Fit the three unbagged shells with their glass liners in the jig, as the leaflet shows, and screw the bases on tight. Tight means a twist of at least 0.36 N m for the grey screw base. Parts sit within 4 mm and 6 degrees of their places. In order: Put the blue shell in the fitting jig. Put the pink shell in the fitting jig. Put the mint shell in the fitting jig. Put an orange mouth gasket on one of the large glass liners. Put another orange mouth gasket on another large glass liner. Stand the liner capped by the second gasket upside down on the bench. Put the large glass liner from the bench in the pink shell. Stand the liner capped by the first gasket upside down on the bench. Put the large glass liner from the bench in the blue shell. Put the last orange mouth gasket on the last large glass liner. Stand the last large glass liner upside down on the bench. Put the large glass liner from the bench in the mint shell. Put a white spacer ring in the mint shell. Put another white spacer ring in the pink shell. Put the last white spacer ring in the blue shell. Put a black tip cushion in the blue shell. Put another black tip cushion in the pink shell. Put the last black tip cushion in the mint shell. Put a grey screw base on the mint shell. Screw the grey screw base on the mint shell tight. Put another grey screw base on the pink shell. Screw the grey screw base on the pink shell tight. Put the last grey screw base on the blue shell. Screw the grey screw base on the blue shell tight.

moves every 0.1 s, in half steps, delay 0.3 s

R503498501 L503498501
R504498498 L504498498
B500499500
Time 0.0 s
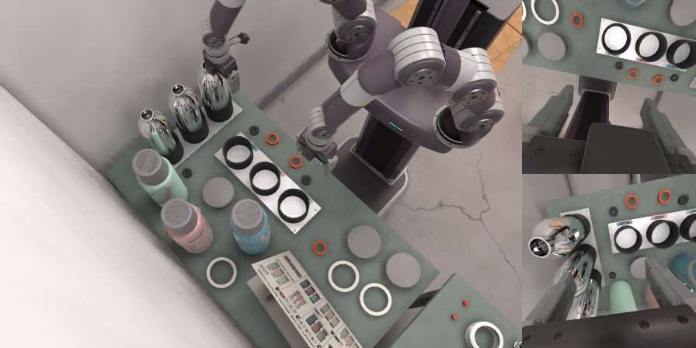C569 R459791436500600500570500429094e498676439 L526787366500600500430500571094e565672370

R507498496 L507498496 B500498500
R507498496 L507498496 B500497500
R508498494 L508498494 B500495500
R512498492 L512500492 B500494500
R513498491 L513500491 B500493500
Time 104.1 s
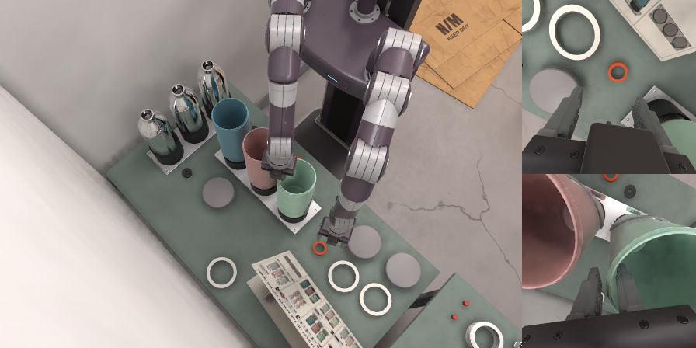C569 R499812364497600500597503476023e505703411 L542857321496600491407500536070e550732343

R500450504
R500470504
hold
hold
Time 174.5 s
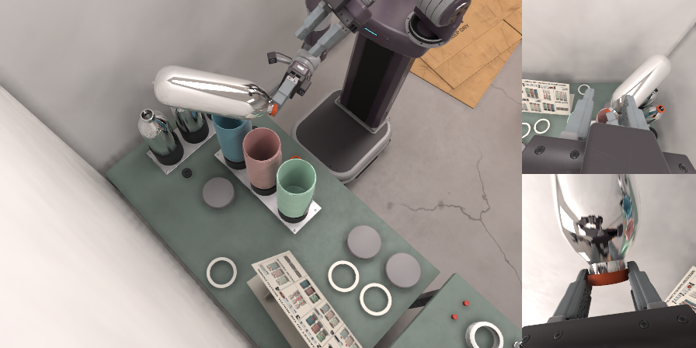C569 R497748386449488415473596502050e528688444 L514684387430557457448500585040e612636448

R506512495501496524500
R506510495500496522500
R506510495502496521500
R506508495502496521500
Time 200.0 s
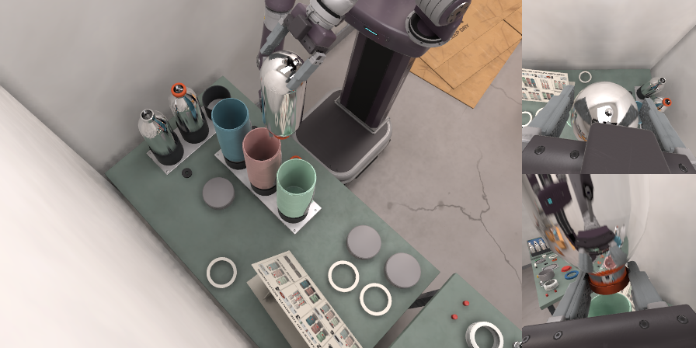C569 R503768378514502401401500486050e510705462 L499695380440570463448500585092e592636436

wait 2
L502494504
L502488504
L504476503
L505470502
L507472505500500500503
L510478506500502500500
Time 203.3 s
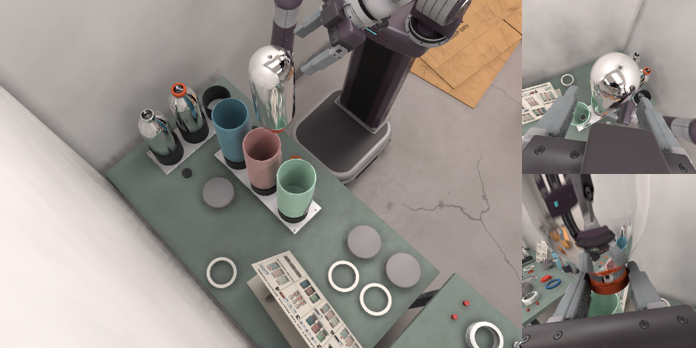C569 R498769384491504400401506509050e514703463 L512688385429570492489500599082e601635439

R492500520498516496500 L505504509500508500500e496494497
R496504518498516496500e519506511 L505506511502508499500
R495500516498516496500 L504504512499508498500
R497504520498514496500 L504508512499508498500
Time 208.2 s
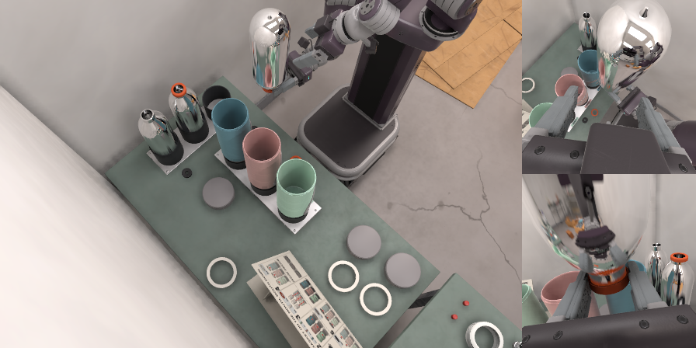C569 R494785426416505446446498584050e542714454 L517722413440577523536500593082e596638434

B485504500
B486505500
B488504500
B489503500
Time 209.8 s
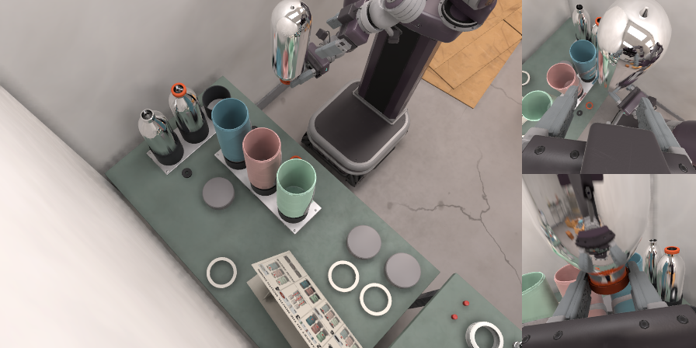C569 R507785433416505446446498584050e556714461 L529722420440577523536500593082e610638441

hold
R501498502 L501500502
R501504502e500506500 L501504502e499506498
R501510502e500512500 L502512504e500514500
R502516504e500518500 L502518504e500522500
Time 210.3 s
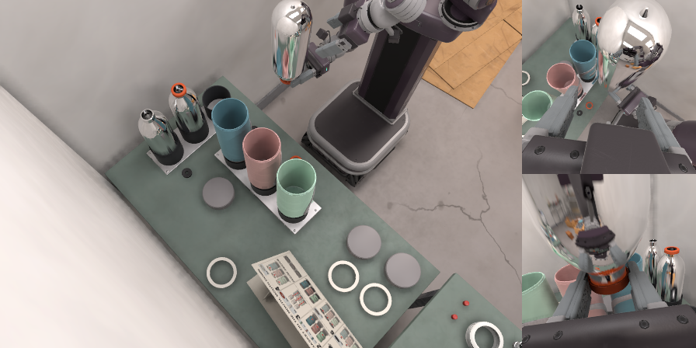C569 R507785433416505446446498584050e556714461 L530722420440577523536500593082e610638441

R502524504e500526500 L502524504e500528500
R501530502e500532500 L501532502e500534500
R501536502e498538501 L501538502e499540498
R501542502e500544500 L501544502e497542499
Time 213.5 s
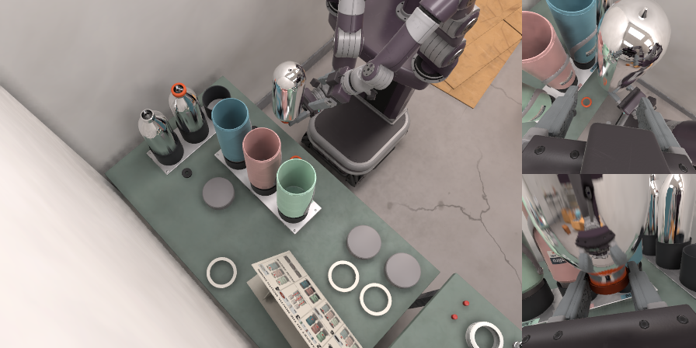C569 R507852433416505446446498584050e556781461 L530789420440577523536500593082e609704440

R501540502e500542500 L502542504e500544500
R501540502e500542500 L502542504e500544500
R501540502e500542500 L501542502e499544498
R501540502e500542500 L501540502e499544498
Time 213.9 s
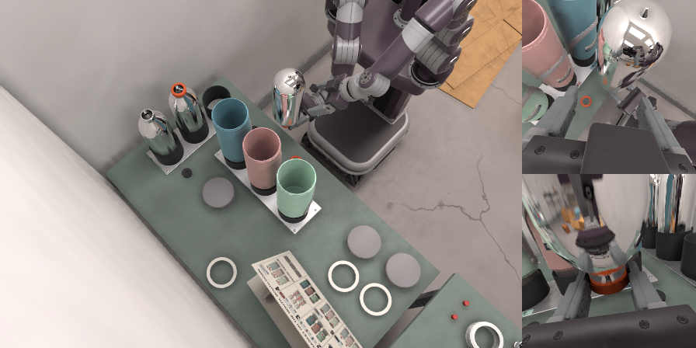C569 R507861433416505446446498584050e556790461 L530798420440577523536500593082e609713440

R501538502e500540500 L501540502e500542500
R501534502e500536500 L501534502e501540502
R501528502e500530500 L501528502e504538503
R501520502e500522500 L501522502e504532503
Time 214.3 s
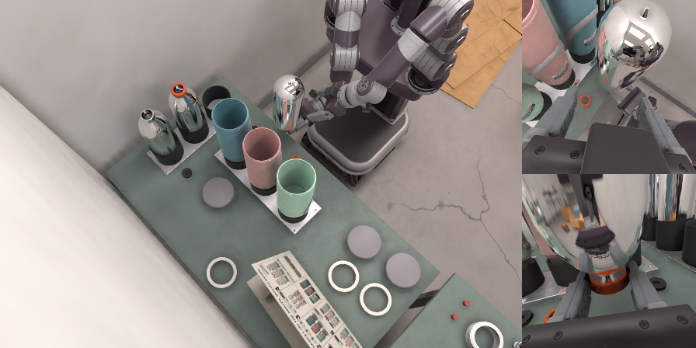C569 R507870433416505446446498584050e556799461 L530807420440577523536500593082e609722440

R501514502 L501516502
R500506500e500510500 L501508502e500510500
hold
hold
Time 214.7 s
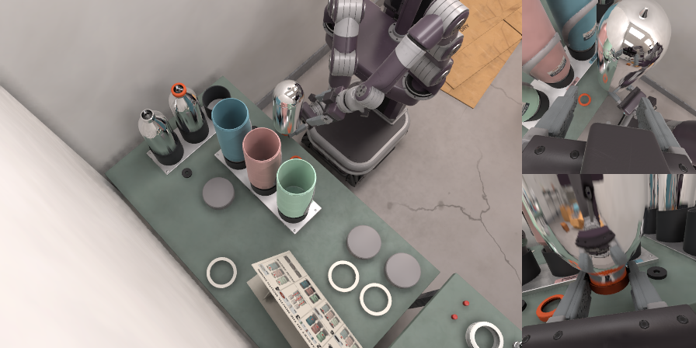C569 R507877433416505446446498584050e556806461 L530814420440577523536500593082e610730441

hold
hold
R500500500 L499504503
R496502497 L498506501
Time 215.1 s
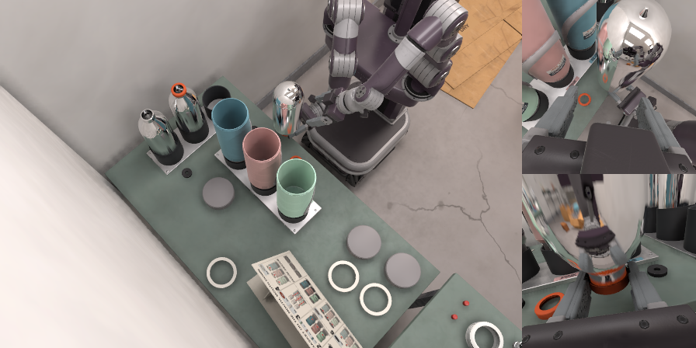C569 R507878433416505446446498584050e556807461 L530815420440577523536500593082e610731441

R493504495 L495512498
R492506493e489510488 L492518497
R492510493 L491520500
R492510493e490514485 L491520500
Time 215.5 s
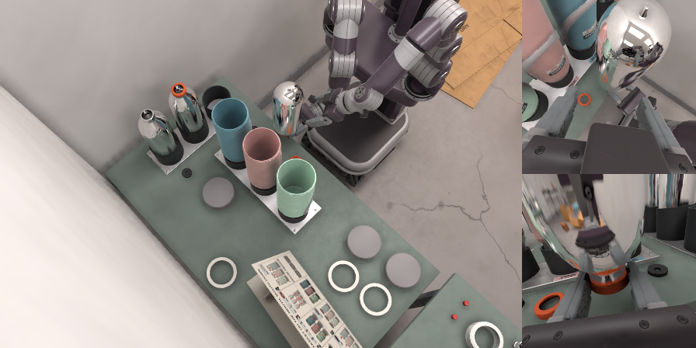C569 R506878433416505446446498584050e555807461 L529816420440577523536500593082e609732441

R492508493 L489520501e479504486
R493510495 L490520498
R495510494e493516490 L490520498
R495512496 L491522500
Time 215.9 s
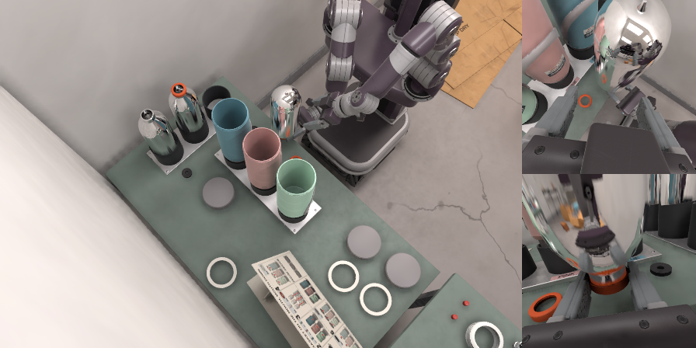C569 R504881431416505446446498584050e553810458 L527820419440577523536500593082e606734439

R495512496 L491520500
R496514497 L491520500498498501500
R498514496e497520490 L490520498
R499514498 L490516498e479504486
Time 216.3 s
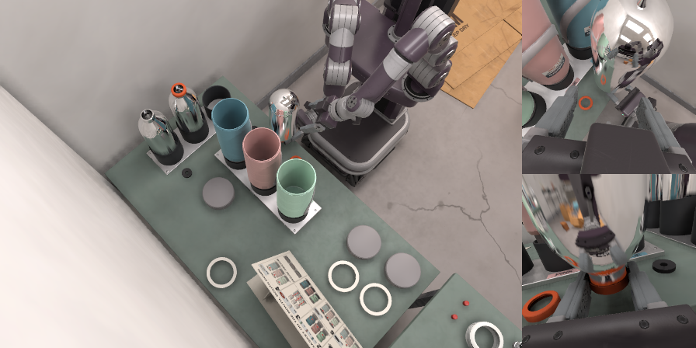C569 R503884429416505446446498584050e552813456 L525825418440577523536500593082e602736436

R500510500 L492512497
R500504500 L495508498
hold
hold
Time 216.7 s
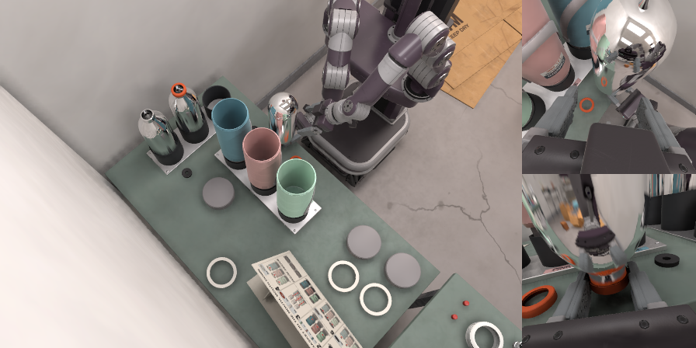C569 R502888428416505446446498584050e551817455 L522830418440577522535500594082e599738434

hold
R501498502499500503500
hold
R501496502
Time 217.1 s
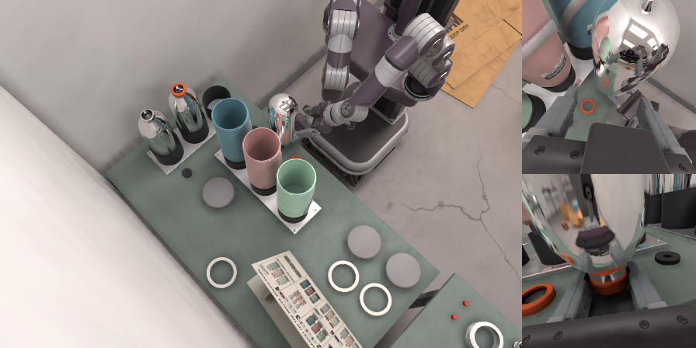C569 R502889428416505446446498584050e551817455 L522831417440577522535500594082e597738433

hold
hold
hold
hold
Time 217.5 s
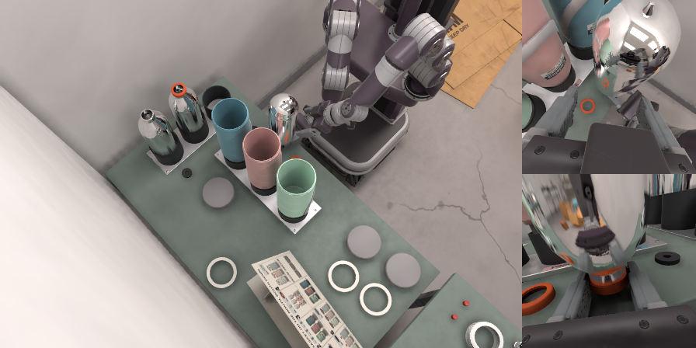C569 R502889428416504446446498584050e551818455 L522831417440577522535500594082e597738433

hold
R501498502
R501500502
R501500502
R501500502
R501500502
R501500502
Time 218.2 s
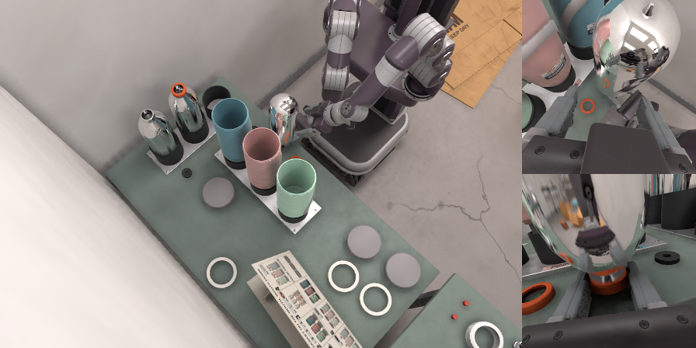C569 R502889428416504446446498584050e551818455 L522831417440577522535500594082e597738433

R501502502
R501502502
R501502502
R501500502
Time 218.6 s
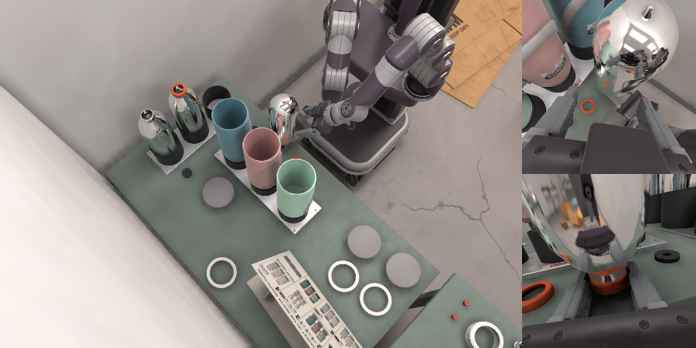C569 R502890428416504446446498584050e551819455 L522831417440577522535500594082e597738433

R501502502
R501496502
hold
hold
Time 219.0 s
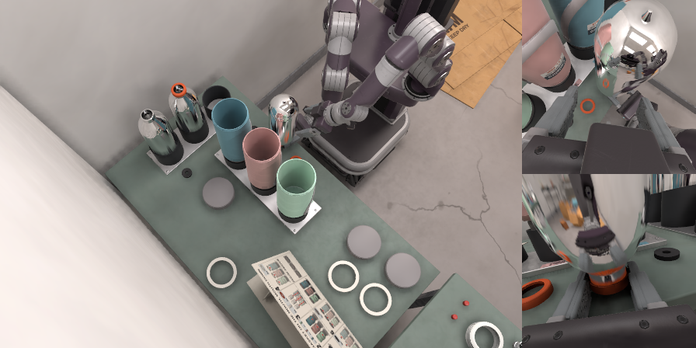C569 R502891429416504446446498584050e551820455 L522831417440577522535500594082e597738433

hold
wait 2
R501498502500500500536
hold
hold
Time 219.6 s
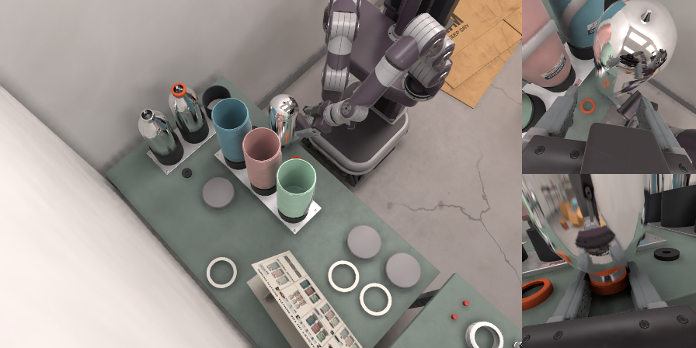C569 R502891429416504446446498584050e551820455 L522831417440577522535500594082e597738433

hold
hold
hold
hold
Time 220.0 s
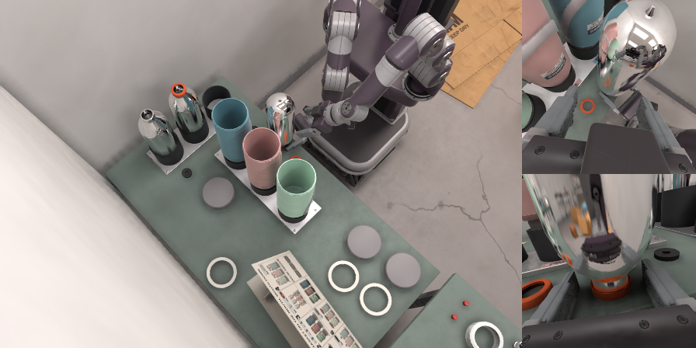C569 R502890429416504446446498584086e551820455 L522831417440577522535500594082e597738433

hold
hold
hold
hold
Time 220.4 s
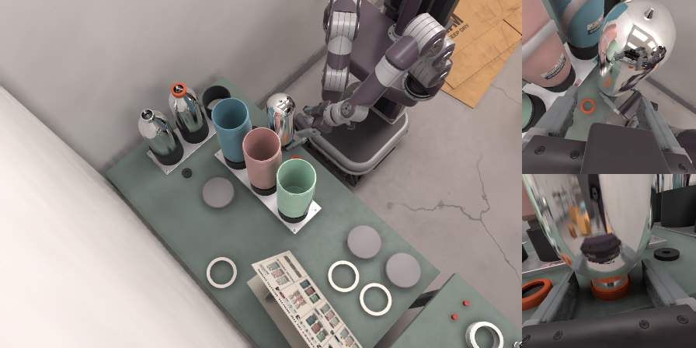C569 R502890429416504446446498584086e551820455 L522831417440577522535500594082e597738433

hold
hold
hold
R500500500
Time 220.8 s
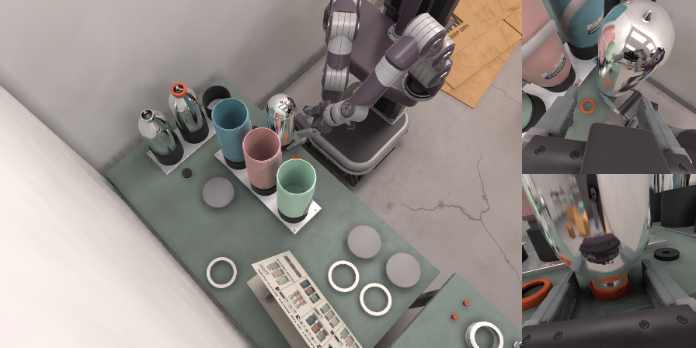C569 R502891429416504446446498584086e551820455 L522831417440577522535500594082e597738433

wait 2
R507498505503500496500
R515496512504502491500
R528494524506502486500
R535492529508500480500
R532488527511500477500
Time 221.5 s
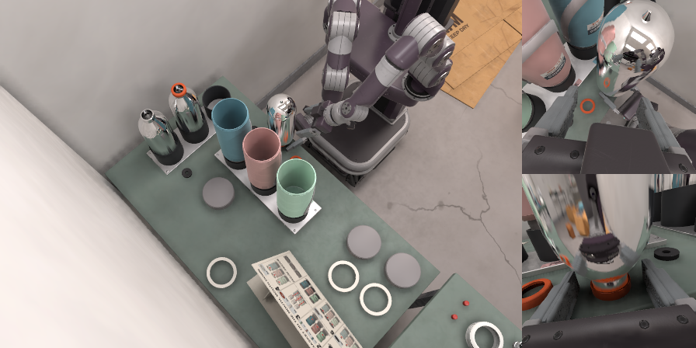C569 R502891429416505446446498584086e551819455 L522831417440577522535500594082e597738433

R524488521510500475500
R521486519509498473500
R519486520509496473500
R515486517509496473500
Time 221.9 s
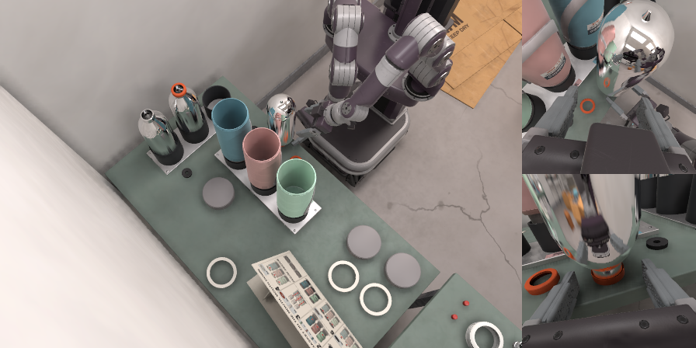C569 R509889434417520447446500584086e557810455 L522831417440577522535500594082e597738433

R513484516508496471500
R510482515508494471500
R509478513507494474500
R505474511505494475500
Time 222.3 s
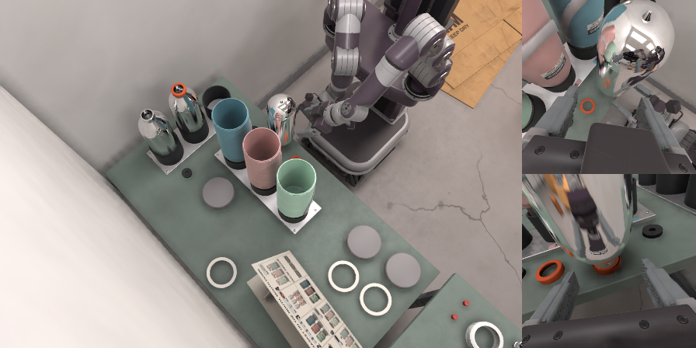C569 R513887438425539447445505583086e556796457 L522831417440577522535500594082e597738433

R503470510504494478500
R499464512505488479500
R497456513506484481500
R493446517505478484500
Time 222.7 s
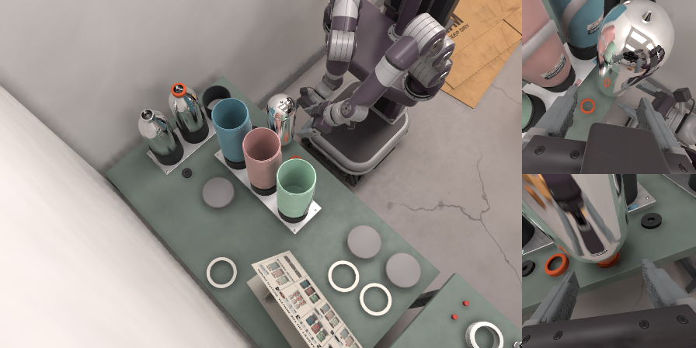C569 R515883441435554447443511581086e550782461 L522831417440577522535500594082e597738433

R489440519507474487500
R488438520508472489500
R486436521507470492500
R487442518506470495500
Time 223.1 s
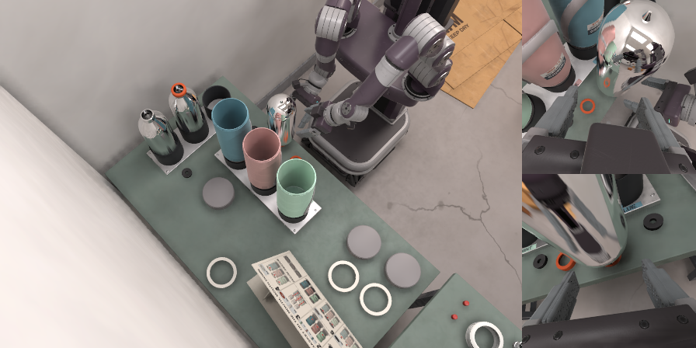C569 R514873444451566443436517575086e541766472 L522831417440577522535500594082e597738433

R488448515507472496500
R488452513505474497500
R488454511504474500500
R486456507504474503500
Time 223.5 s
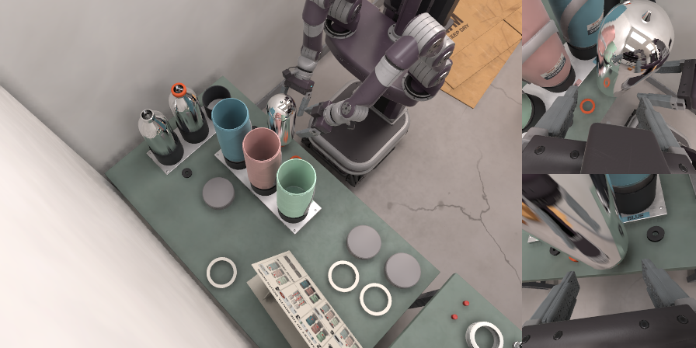C569 R512861448468572438423518561086e535750489 L522831418440577522535500594082e597738433

R487458505504474503500
R487460505503472505500
R486462503503472505500
R487464500503472505500
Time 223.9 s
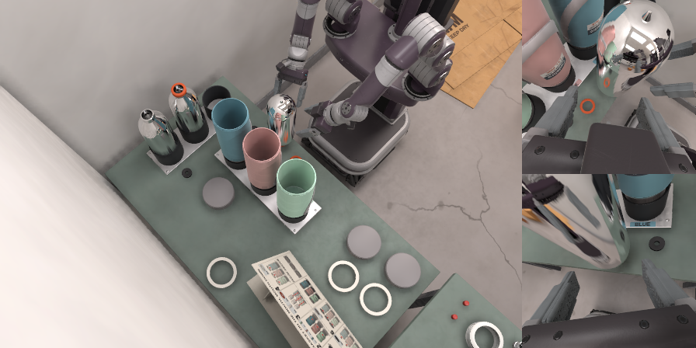C569 R509851450480574436412516545086e535742500 L522831417440577522535500594082e597738433

R486464498503472505500
R484468499503472505500
R484470499501472506500
R484474499501472506500
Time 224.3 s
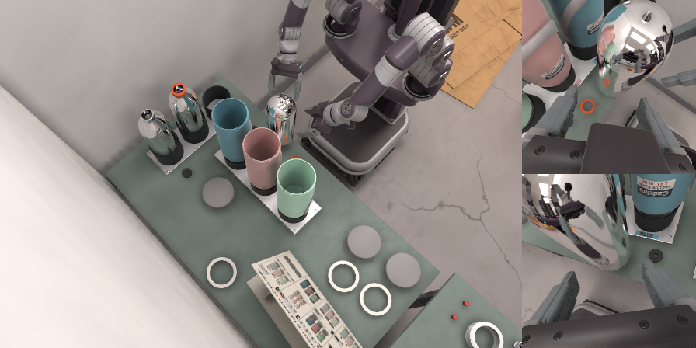C569 R506843451491575435404512527086e536737505 L522831417440577522535500594082e597738433

R483476497501472506503
R481478498501474506500
R479480499500474504495
R476480497500474504500
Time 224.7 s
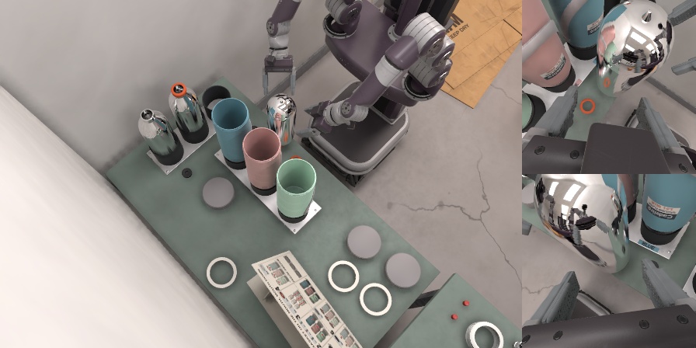C569 R502837450501576435400507506086e535735507 L522831418440577522535500594082e597738433

R474482493500474504500
R475486490500474504500
R475488490497476504500
R481492494497482504500
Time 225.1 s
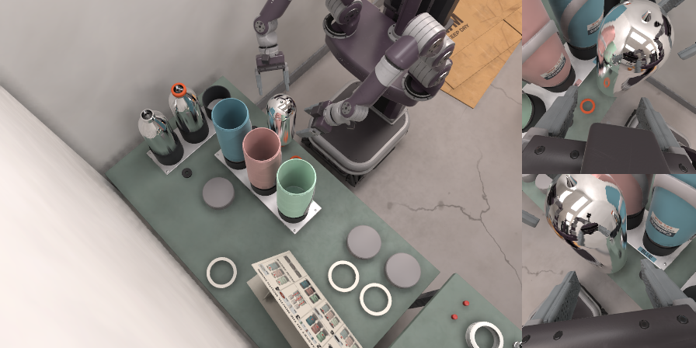C569 R497832450511577437401503486083e531736507 L522831418440577522535500594082e597738433

R489494497499488503503
R496496497
R500498500498498501496
hold
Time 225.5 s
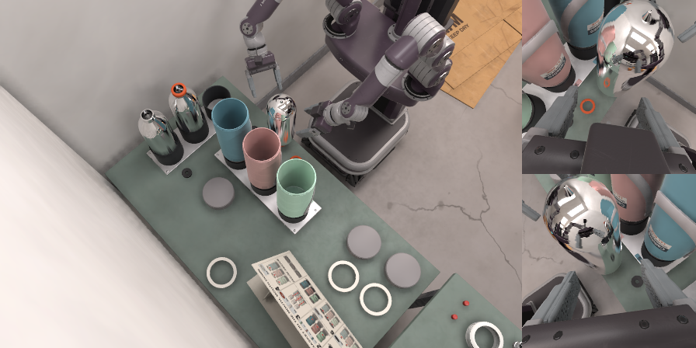C569 R492830448520577439405501469083e526739505 L521831417440577522535500594082e597738433

hold
hold
R502498499
hold
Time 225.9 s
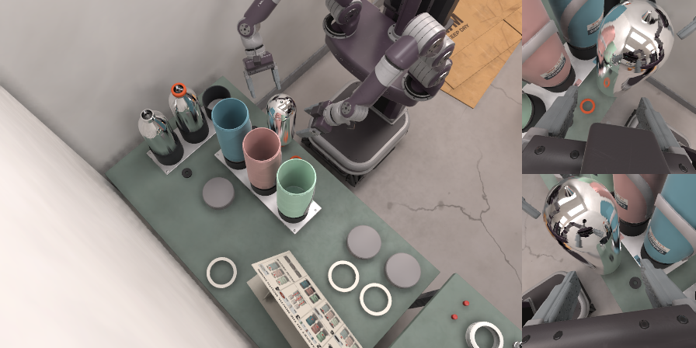C569 R491830448522576439406500467083e525739505 L522831418440577522535500594082e597738433

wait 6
R506496499502500499503 L499496503500502500503
R509494495503498501497 L497494504499502498497
R512492492504496503500 L493492508498504496500
R515490490506496504493 L490488512497504495500
R517488489508494503500 L488486515496504493497
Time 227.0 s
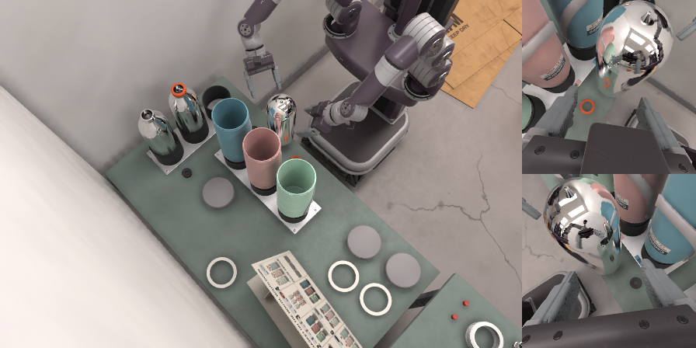C569 R491830447522577440406501466086e525739505 L521830418440577523536500593085e597738433

R517488489508494503500 L487488518498506492495
R517492489509496504500 L487492518497504490500
R517494489509498504496 L488494515495502491500
R515496490509500504500 L489494514495502491500
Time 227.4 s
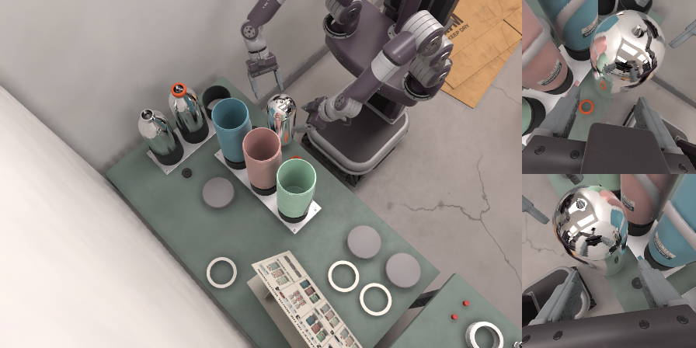C569 R494828445522580445407500463077e528738504 L519828420445580523539501592074e596737435

R513496491509500504500 L490496512495500491497
R510496493508500503500 L494498510496500493507
R508498494505500502500 L498498505497500495500
R505500497503500501500 L499498503
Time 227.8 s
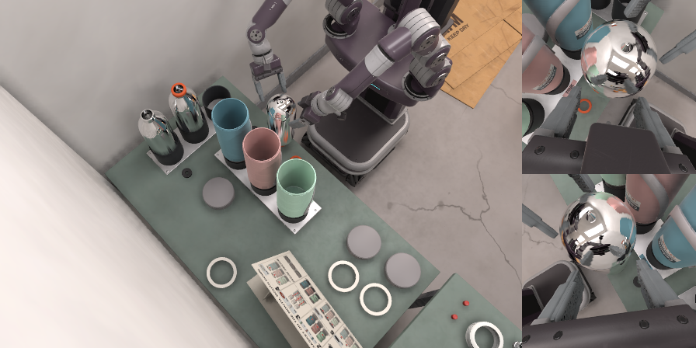C569 R497827443521584450408500462073e531737502 L516827423450584522540500591074e594738437

hold
hold
hold
hold
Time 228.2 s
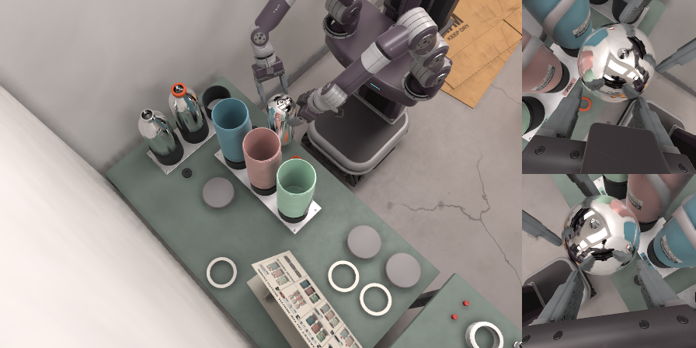C569 R498827441519586454407500462073e533737501 L515827425454587520540500592071e593738438

R504498498 L501498502
R505498497 L499498503
R507498496 L496498506
R509498495 L496498506
R508498494 L495498507
R508498494
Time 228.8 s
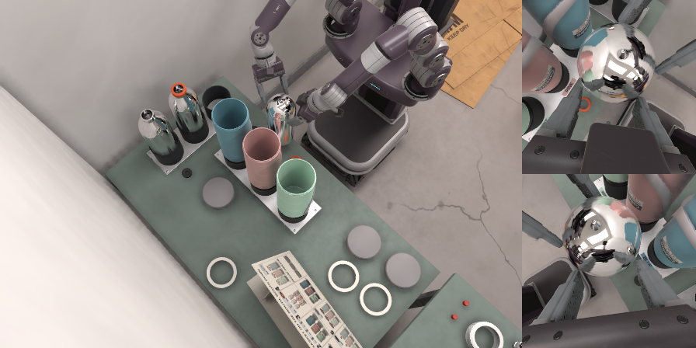C569 R499827441519586454408500462073e533736501 L514827425454587520540500592071e593738438

hold
R509498495500496500497
L496498509
hold
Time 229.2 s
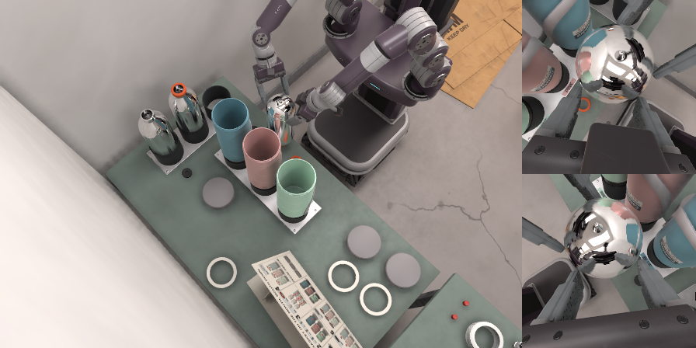C569 R499827441518587454407500463074e533736501 L514827425454587519539500592073e592738438

hold
R511498495
hold
hold
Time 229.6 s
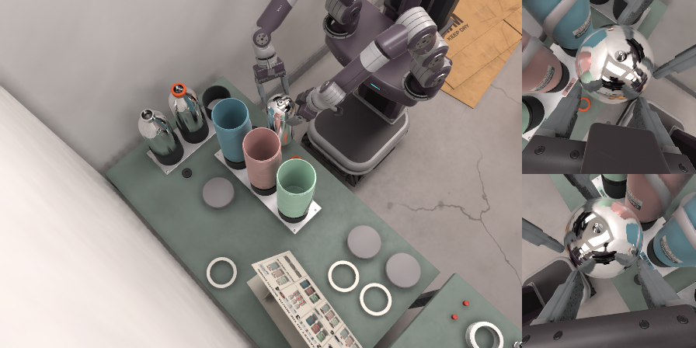C569 R499827441518587455407500463074e533736501 L514827425455587519539500592073e592738438

R509498495
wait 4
R511498495
R512498492
L494496510
R511496495 L494494510
R511494495 L494492510
R511492495 L494490510
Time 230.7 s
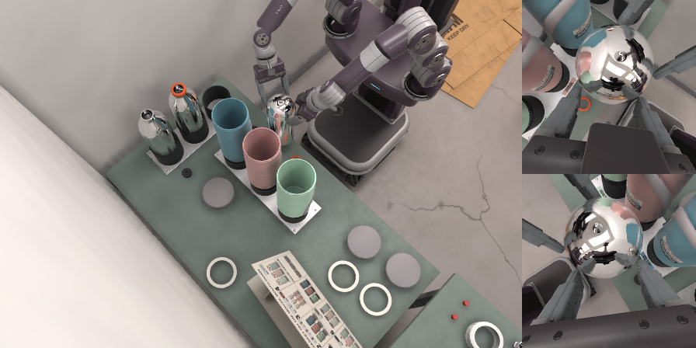C569 R499827440518587455407500464074e534736501 L514828425455587519539500592074e592738438

R512490492 L494488510
R512492492 L494488510
R512494494
R511496495 L494492510
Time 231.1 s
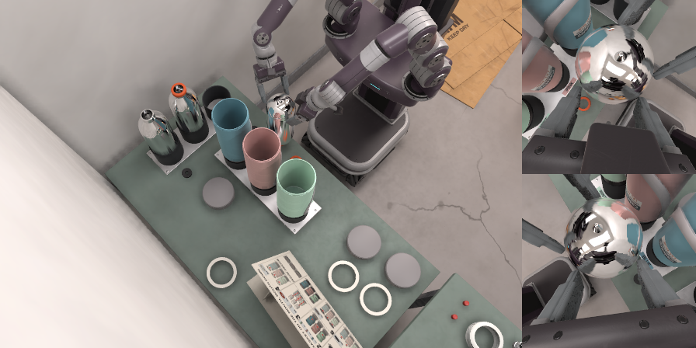C569 R499826441517587455407500464074e534736501 L514827425455587519538500592074e593738438

hold
R512498492
hold
hold
hold
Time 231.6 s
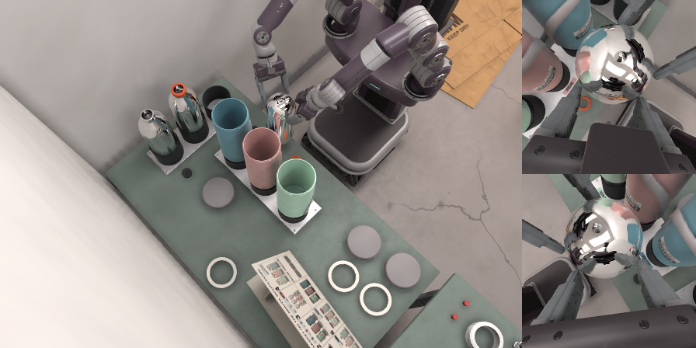C569 R499825441517587455407500464074e535736502 L514826425455587518538500592074e593737439

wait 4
L494494510
R512492494e495496496 L494490510e495496498
R512484494e495488496 L494482510e495488498
R511478495e495482496 L494474510e495482498
R511474495e495478496 L494468510e496476500
R512468492e495470496 L494462510e496470500
R512460492e495464496 L494456510e496464500
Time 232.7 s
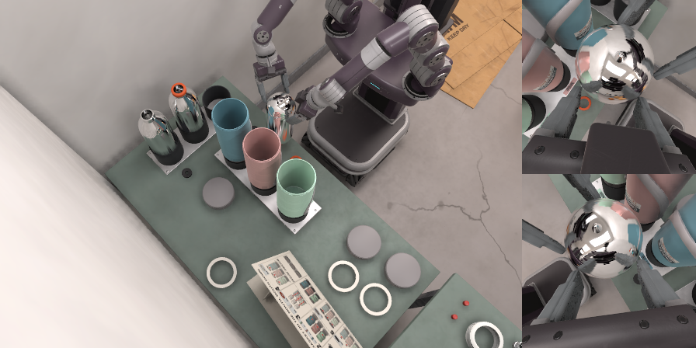C569 R499824440517587455407500464074e535734502 L514824425455587518538500592074e593736439

R512454492e498460496 L494450510e497460499
R512448494e499458498 L494444510e498458501
R512448494e499460498 L494446510e498458501
R512452494e498460496 L494448510e497460499
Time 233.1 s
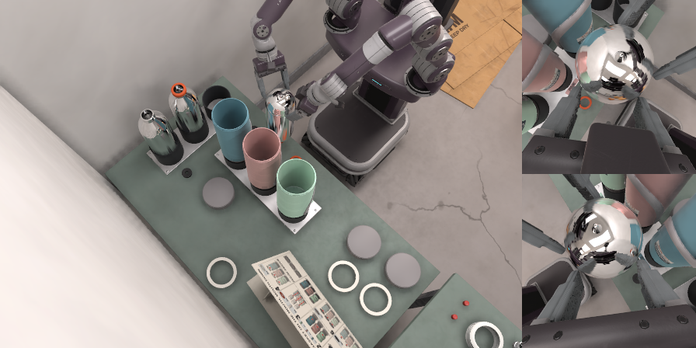C569 R499817440517587455407500464073e535727502 L514817425455587518538501592074e593729439

R512458494e495462496 L494454510e495462498
R512460492e495462494 L494456510e495462498
R510458493e495462496 L494454510e495460498
R512458494e495462496 L494454510e496460500
